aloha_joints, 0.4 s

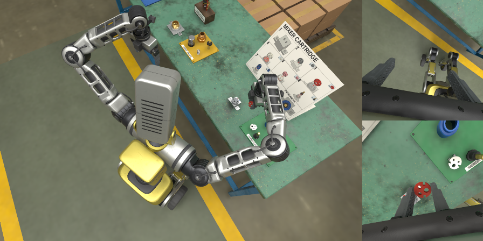R joints 128 35 -125 82 -58 85 87, 498 -219 99, 0 0 -100, -77 -64 0, 33. L joints -3 133 43 100 -38 109 -142, 295 275 288, 0 0 -100, 0 -100 0, 110. Torso joints 233. Base. Camera -89 -230 1048, 28 23 -93, 62 -78 -1
[-0.059, 2.319, 0.742, 1.753, -0.658, 1.897, -2.476, 1.00, 2.230, 0.604, -2.176, 1.437, -1.017, 1.479, 1.516, 0.30, 0.233, 0.000, 0.000, 0.000]

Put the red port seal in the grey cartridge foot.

[-0.059, 2.319, 0.742, 1.754, -0.658, 1.897, -2.475, 1.00, 2.237, 0.525, -2.201, 1.447, -0.973, 1.423, 1.868, 0.25, 0.233, 0.000, 0.000, 0.000]
